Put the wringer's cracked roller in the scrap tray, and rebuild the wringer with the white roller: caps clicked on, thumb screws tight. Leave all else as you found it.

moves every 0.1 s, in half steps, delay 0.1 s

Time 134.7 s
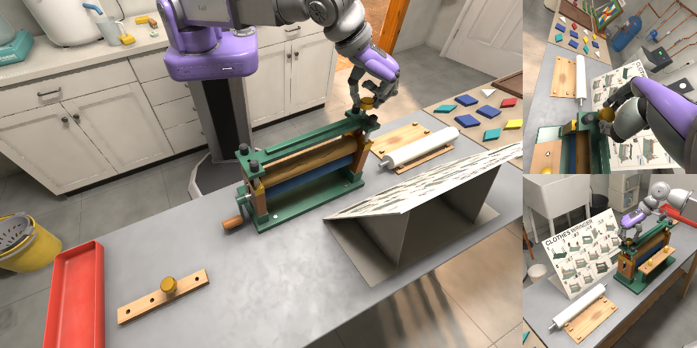C550 R555579369500600500599500488023t515527622i525565622m506567623r492528564l483531557e511532388

R498498501502460499500t501522492i498490497m499487495
R498498501502462499500t502523491i498489497m499486495
R498498501500468500500t502524491l500500501
R498498501500474500500
hold
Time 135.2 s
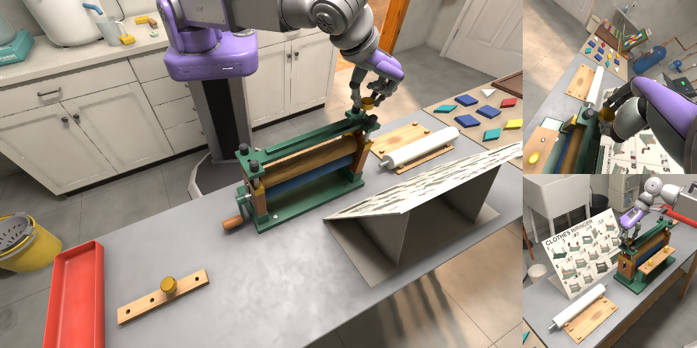C550 R555579369500600500598500522023t515527622i524565622m506566623r492528564l483531556e513532379

Rt500517494i498492498m500490496
Rt500516495i498493498
hold
Rt500513496i499494499m500492497
Rt500504499i500498500m500497499r500500499
Rt500499500i501500500m500501500r500500501l500500499
Ri500501500r499500500l500500499
Rm500501500r500500499l500500501
Rt500499500i499501500m500501500r500500499l500500501
Rt500497500i500503500m500503500
Rt500493500i500508500m500507500r500500503l500500502
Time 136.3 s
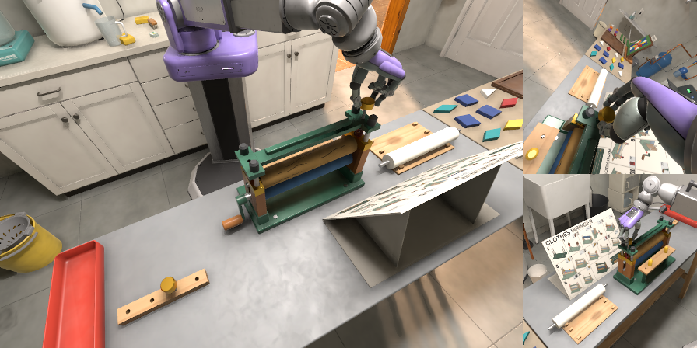C550 R555579369500600500596500528028t515525622i524567623m505569623r492528564l483531556e514532377

Rt500492500i500510500m501509500r500499505l500500508
Rt500495500r499502509l500501510
Ri500503500r499501506l500500505
Rr500501504l500500505
Rr500501503l500500504
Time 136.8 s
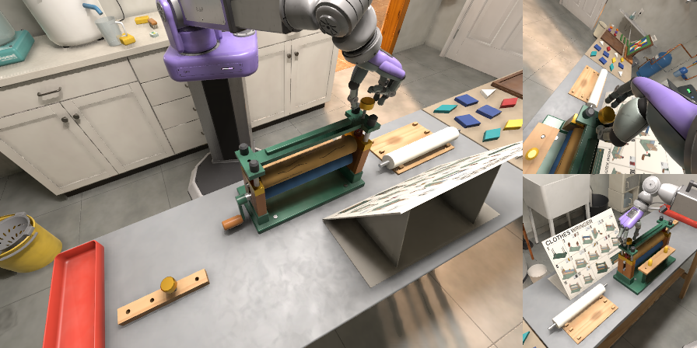C550 R555579369500600500596500528046t515517622i524578623m506578623r492529573l482531565e514532377

Rr500502504
Rr500501502l500501502
Rr500501502l500501502
hold
Rl500501502
R499498503500506500500
R499498503500516500500
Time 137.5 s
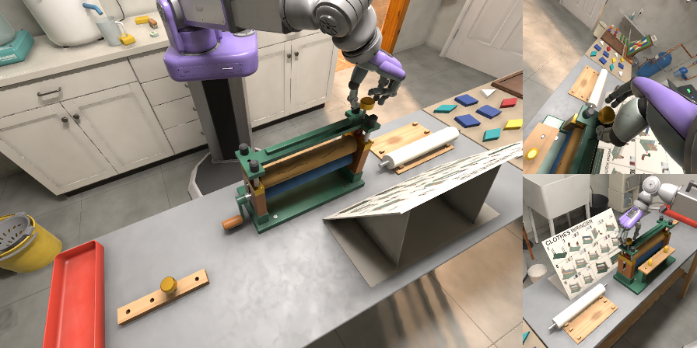C550 R555579369500600500596500528046t515517622i524578623m506578623r492531578l482532570e514532377

R499498503500526500500
R498498501500536500500
R498498501500552500500
R498498501500564500500
R498498501497570499500
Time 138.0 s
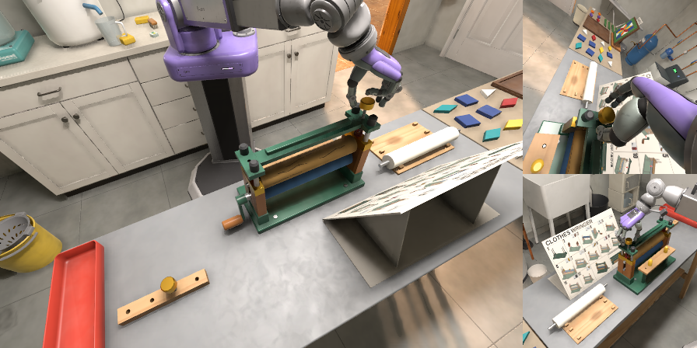C550 R555579369499600501600501501046t515517622i524578623m506578623r492531578l482532571e512532384

R498498501497570499500
R496498501497570499500
R496498501500570500500
R498496501498572501500
R499496503498572501500
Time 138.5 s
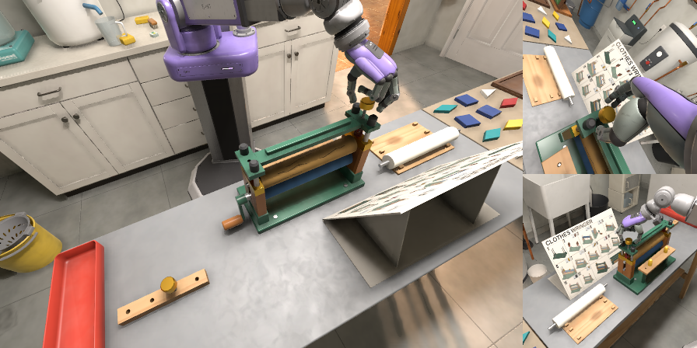C550 R555579369500600501582500442046t515517622i524578623m506578623r492531578l482532571e513533399

R499496503498572501500
R498496501498570501500
R498496501498570501500
R498498501498572501500
R498498501501572502500
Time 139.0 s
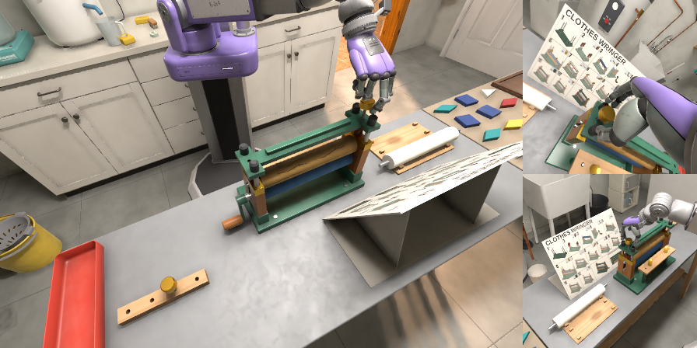C550 R555579369501600500532500405046t515517622i524578623m506578623r492531578l482532571e523533409

R500498500501572502500
R497498499501572502500
R498498501499572503500
R498498501499572503500
R500498500501572502500
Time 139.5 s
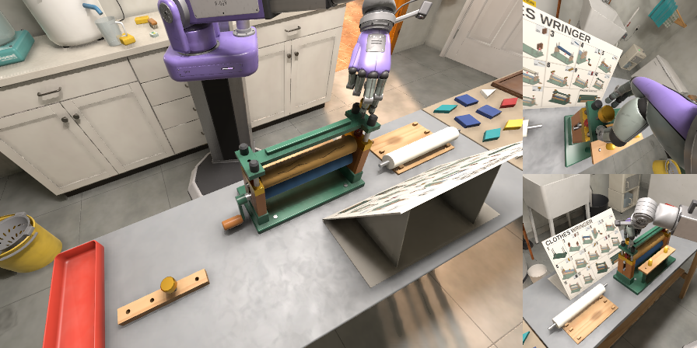C550 R555579369501600500469500405046t515517622i524578623m506578623r492531578l482532571e539532410

R498500501501572502500
R498498501501568502500
R498498501501558502500
R498498501503546501500
R498498501503534501500
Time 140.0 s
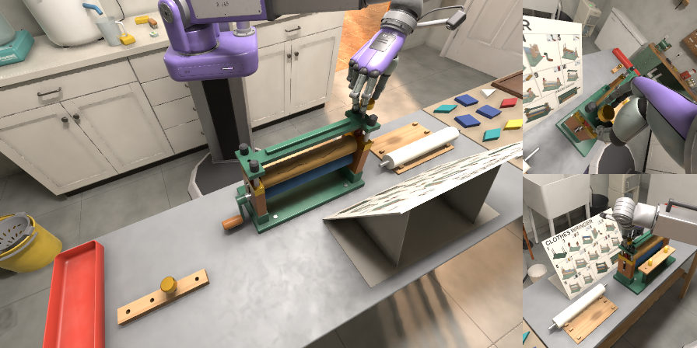C550 R555579369500600499421500438046t515517622i524578623m506578623r492531578l482532571e554532403

R498498501500524500500
R497498499500512500500
hold
hold
hold
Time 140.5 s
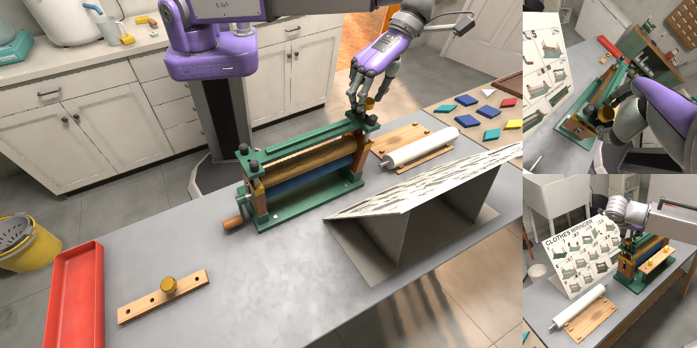C550 R555579369500600500411500454046t515517622i524578623m506578623r492531578l482532571e557532399

Rt500503500i500497500m500496500
Rt500506500i500493500m500493500
Rt500509500i500490500m500490500
Rt500510500i500490500m500495500
Rt500505500i500497500m500495500
Rt500503500i499502500m500495500
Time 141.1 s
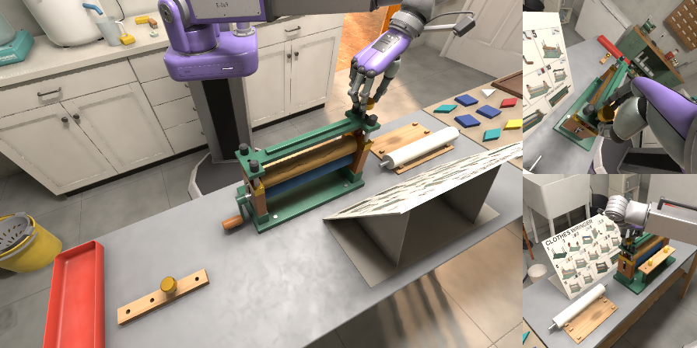C550 R555579369500600500411500454028t515526622i524569623m506570623r492531578l482532571e557532399

Rt501508497i499494499m500495498r500500499l501500500
Rt503526489i498484496m499487494r500499496l501499497
Rt504531486i498481495m499483492l502499496
Rt503528488i498483496m499485494r500499496l502499496
Rm500485494r500499496l502500496
Rt503526489i497484496r500499496l501499496
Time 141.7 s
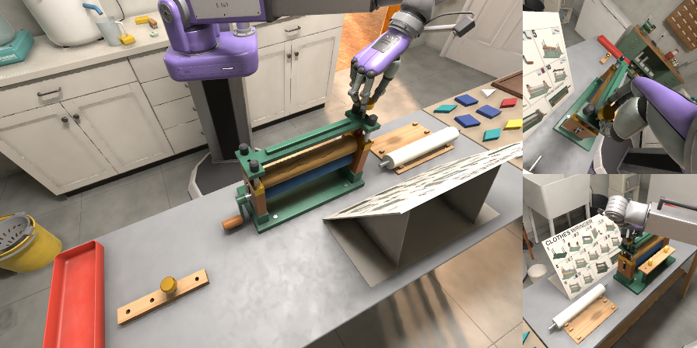C550 R555579369500600500411500454023t515529621i524568623m506567622r492530575l483531567e557532399

Rt503523490i497485496m500487495r500499496l501499496
Rt502521492i498487497m500488496r500499496l501499496
Rt502519493i498488497m500489496r500499496
R499496503500496500500t502518494i498489498m500490497r500499496l500500498
R498496501500488500500t502517494r500499496l500501498
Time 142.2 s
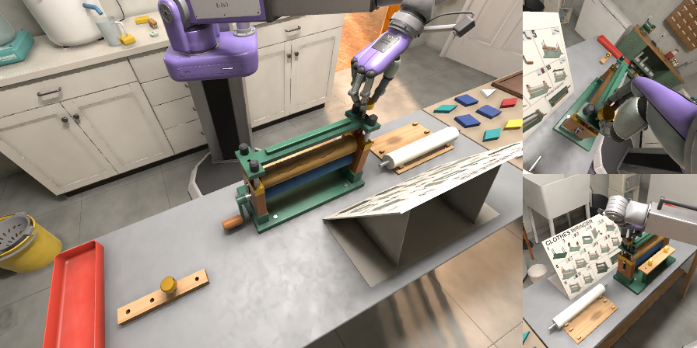C550 R555579369500600500411500454024t515528621i524568623m506567623r492529569l484530560e557532399

R498498501500478500500t502518494r500500496
R498498501500468500500t501516495i499489498m499491497l500501499
R499498503500460500500i499490498r500500497l500501499
R499498503499458498500
R498498501499458498500t501518494i498488497m500490496r500501497
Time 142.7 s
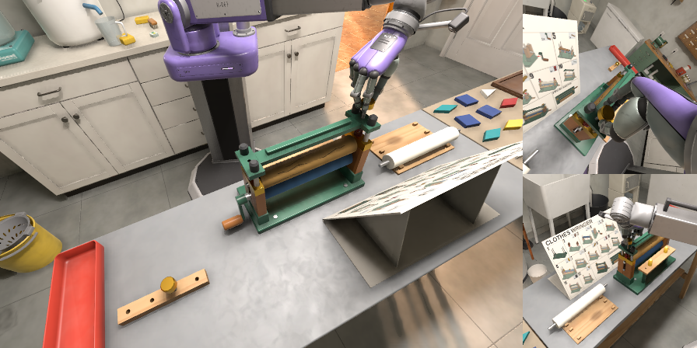C550 R555579369499600500423500436024t515528621i524568623m506567623r492528565l483531557e553532403

R498496501500460500500t501520493i498487497m500489496
R498496501500460500500
R498496501499458498500t501515495i499490498m500492497
R496496501499458498500
R496496501500458500500
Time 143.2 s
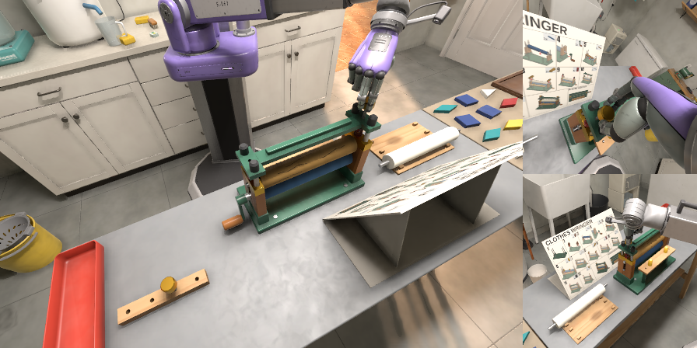C550 R555579369500600500455500411024t515528621i524568623m506567623r492529563l483531556e542532409

R498498501500460500500i498490498
R499498503499460498500t501517494i498489498
R499498503499458498500t501516495i498490498
R497498503500458500500
R496496501500460500500t501518494i498488497m501490496
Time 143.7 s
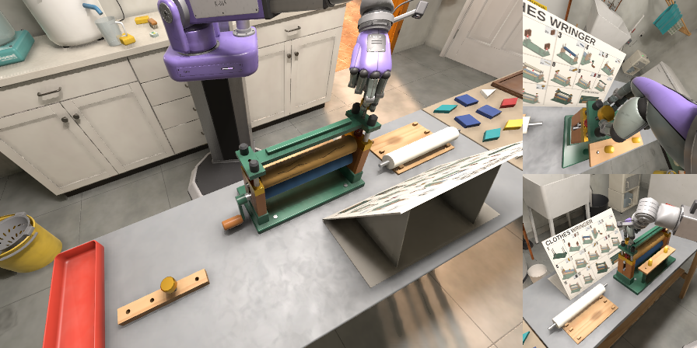C550 R555579369500600500487500401024t515528621i524568623m505567623r492529563l483531556e535532411

R496496501500460500500t501520493i498487497m500489496
R496496501501458497500t502523492i498486497m500488496
R496496501501458497500t502524490i498485496m500488495
R496496501500458500500
R498496501500460500500t502523491
